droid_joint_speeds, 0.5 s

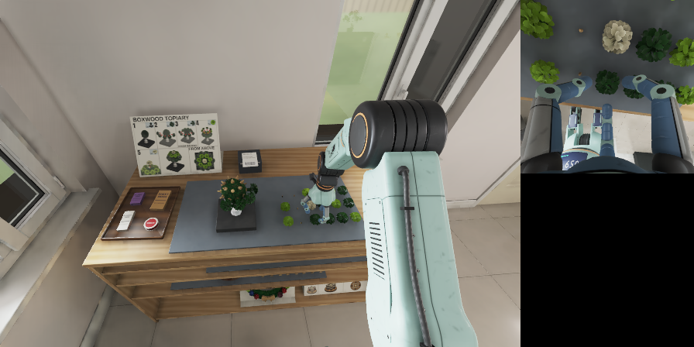R joints 23 37 98 5 37 98, 460 -206 852, 0 0 -100, -57 -82 0, 52, tips 0 -34 147, 29 17 147, -30 17 147. Torso joints 269. Base. Head -20 42. Camera 52 181 1526, 70 -25 -67, -34 -94 0

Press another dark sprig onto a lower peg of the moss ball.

[0.00, 0.08, 0.01, 0.01, -0.09, -0.01, 0.64, 0.000, 0.000, 0.000, 0.000, 0.000, 0.000, 0.000, 0.000, 0.000, 0.000, 0.000, 0.000, 0.000, 0.00, 0.00]
